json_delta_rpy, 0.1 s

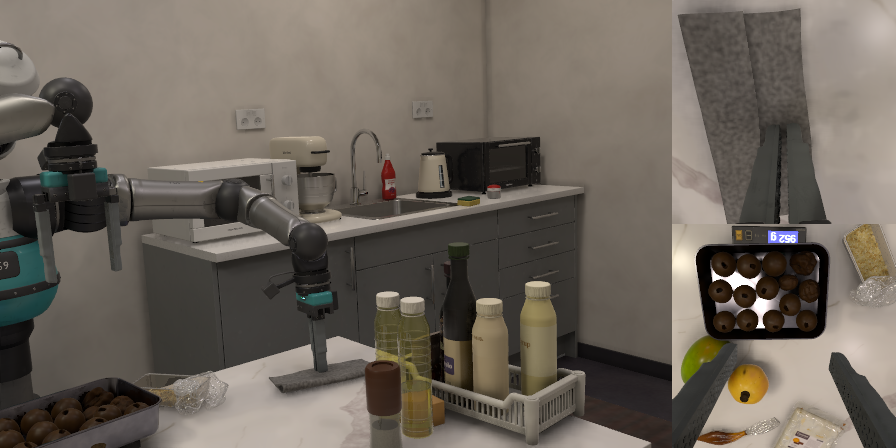R 398 44 275, 0 0 -100, 0 100 0, 80. L 371 460 16, 8 -1 -100, -97 21 -8, 5. Camera 1404 -276 470, -79 60 -15, 61 79 -5

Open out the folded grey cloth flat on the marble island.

{"left": {"position": {"x": 1.9, "y": -0.6, "z": -0.3}, "grip": 0.19}}
